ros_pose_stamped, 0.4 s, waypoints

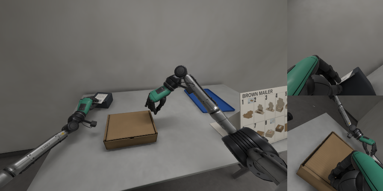R 500 -149 950, 0 0 -100, -8 100 0, 0, tips 14 46 122, 22 50 126, 3 49 124, -12 51 122, -28 88 110. L 716 202 879, 82 -22 -53, -51 14 -85, 3, tips 15 -38 126, 21 -55 126, 4 -56 127, -13 -53 122, -28 -54 109. Base. Head -10 26. Camera 155 -16 1294, 81 -16 -56, -17 -98 3
right_pose: {position: {x: 0.4997, y: -0.1494, z: 0.9499}, orientation: {x: 0.042, y: -0.999, z: -0.001, w: 0.000}}
right_gripper: {position: 0.0000}
right_thumb: {thumb_x: 0.0140, thumb_y: 0.0457, thumb_z: 0.1224}
right_index: {index_x: 0.0218, index_y: 0.0505, index_z: 0.1255}
right_middle: {middle_x: 0.0034, middle_y: 0.0487, middle_z: 0.1243}
right_ring: {ring_x: -0.0123, ring_y: 0.0507, ring_z: 0.1216}
right_little: {little_x: -0.0276, little_y: 0.0879, little_z: 0.1096}
left_pose: {position: {x: 0.7160, y: 0.2017, z: 0.8791}, orientation: {x: -0.532, y: 0.693, z: -0.385, w: 0.297}}
left_gripper: {position: 0.0027}
left_thumb: {thumb_x: 0.0150, thumb_y: -0.0378, thumb_z: 0.1258}
left_index: {index_x: 0.0207, index_y: -0.0554, index_z: 0.1261}
left_middle: {middle_x: 0.0039, middle_y: -0.0556, middle_z: 0.1269}
left_ring: {ring_x: -0.0127, ring_y: -0.0532, ring_z: 0.1219}
left_little: {little_x: -0.0276, little_y: -0.0538, little_z: 0.1095}
base: {forward: 0.0000, left: 0.0000, turn_left: 0.000}
head: {pan: -0.176, tilt: 0.453}

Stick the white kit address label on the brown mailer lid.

right_pose: {position: {x: 0.5002, y: -0.1494, z: 0.9495}, orientation: {x: 0.042, y: -0.999, z: -0.001, w: 0.001}}
right_thumb: {thumb_x: 0.0190, thumb_y: 0.0691, thumb_z: 0.1100}
right_index: {index_x: 0.0193, index_y: 0.0346, index_z: 0.1184}
right_middle: {middle_x: 0.0044, middle_y: 0.0428, middle_z: 0.1211}
right_ring: {ring_x: -0.0124, ring_y: 0.0511, ring_z: 0.1218}
right_little: {little_x: -0.0271, little_y: 0.0890, little_z: 0.1097}
left_pose: {position: {x: 0.7170, y: 0.2017, z: 0.8778}, orientation: {x: -0.533, y: 0.693, z: -0.385, w: 0.296}}
left_gripper: {position: 0.0004}
left_thumb: {thumb_x: 0.0171, thumb_y: -0.0582, thumb_z: 0.1174}
left_index: {index_x: 0.0199, index_y: -0.0459, index_z: 0.1216}
left_middle: {middle_x: 0.0039, middle_y: -0.0496, middle_z: 0.1226}
left_ring: {ring_x: -0.0118, ring_y: -0.0486, ring_z: 0.1203}
left_little: {little_x: -0.0277, little_y: -0.0519, little_z: 0.1095}
base: {forward: -0.0001, left: 0.0000, turn_left: 0.000}
